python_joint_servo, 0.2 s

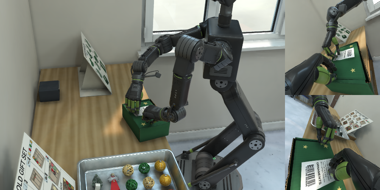R joints 72 -14 -88 61 81 -48 -10, 410 274 894, -5 6 -100, 14 99 5, 6, tips 15 36 124, 21 57 125, 4 57 125, -13 58 122, -28 60 110. L joints -43 129 -36 118 83 56 9, 333 362 899, 25 -30 -92, -80 46 -37, 4, tips 15 -37 125, 23 -56 125, 6 -56 125, -10 -40 66, -22 -39 60. Torso joints 442. Base. Camera 189 1630 1791, 12 -85 -51, -99 -16 2
right.servo_j([1.249, -0.249, -1.536, 1.059, 1.415, -0.835, -0.174])
right.gripper.move(0.006)
right.move_thumb(0.015, 0.036, 0.124)
right.move_index(0.021, 0.057, 0.125)
right.move_middle(0.004, 0.057, 0.125)
right.move_ring(-0.013, 0.058, 0.122)
right.move_little(-0.028, 0.060, 0.110)
left.servo_j([-0.743, 2.256, -0.627, 2.055, 1.454, 0.971, 0.158])
left.gripper.move(0.004)
left.move_thumb(0.015, -0.037, 0.125)
left.move_index(0.023, -0.056, 0.125)
left.move_middle(0.006, -0.056, 0.125)
left.move_ring(-0.010, -0.040, 0.066)
left.move_little(-0.022, -0.039, 0.060)
torso.move(0.442)
base.move(0.000, 0.000, 0.000)

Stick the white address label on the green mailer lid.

right.servo_j([1.236, -0.253, -1.542, 1.037, 1.422, -0.841, -0.189])
right.gripper.move(0.011)
right.move_thumb(0.014, 0.037, 0.124)
right.move_index(0.021, 0.058, 0.125)
right.move_middle(0.003, 0.066, 0.130)
left.servo_j([-0.746, 2.253, -0.623, 2.052, 1.454, 0.969, 0.158])
left.move_thumb(0.015, -0.037, 0.124)
left.move_little(-0.021, -0.039, 0.060)
